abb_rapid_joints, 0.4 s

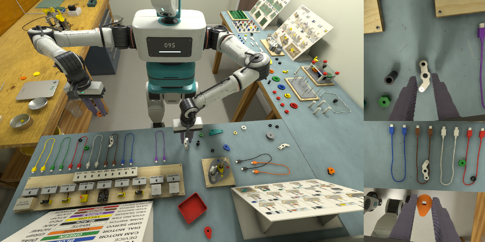R joints 113 69 -100 115 -77 97 49, 389 -320 197, 0 0 -100, -3 -100 0, 28. L joints 99 21 -115 96 97 -68 78, 449 77 38, 0 1 -100, 11 -99 -1, 27. Torso joints 364. Base. Camera 865 25 782, -59 4 -81, 3 100 2
T_ROB_R: MoveAbsJ [113.2,68.9,-100.3,115.5,-77.5,96.7,48.6], vmax, fine, tool0;
T_ROB_R: g_MoveTo 27.5;
T_ROB_L: MoveAbsJ [99.5,20.7,-115.1,95.8,97.2,-68.1,77.9], vmax, fine, tool0;
T_ROB_L: g_MoveTo 27.4;
Set_torso [363.7];
Set_base [0.0,0.0,0.0];

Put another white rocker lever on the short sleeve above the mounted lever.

T_ROB_R: g_MoveTo 0.8;
T_ROB_L: MoveAbsJ [98.4,20.7,-115.4,95.4,96.4,-67.2,77.7], vmax, fine, tool0;
Set_base [0.1,0.1,0.0];
